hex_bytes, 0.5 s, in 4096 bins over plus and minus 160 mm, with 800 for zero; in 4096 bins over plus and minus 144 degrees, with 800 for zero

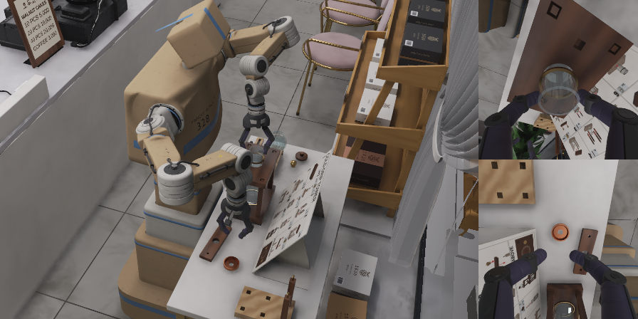R 52 1293 1121, 0 100 0, -94 0 34, 30, tips 0 -23 146, 0 23 147. L 124 1223 1436, 6 96 -26, 98 0 21, 43, tips 0 31 145, 0 -29 146. Base. Camera 1483, 3 66 75, 100 -5 0

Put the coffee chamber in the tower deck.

800800800800800800C3B800800800800800800827803893800800800C68800800800800800800800800800
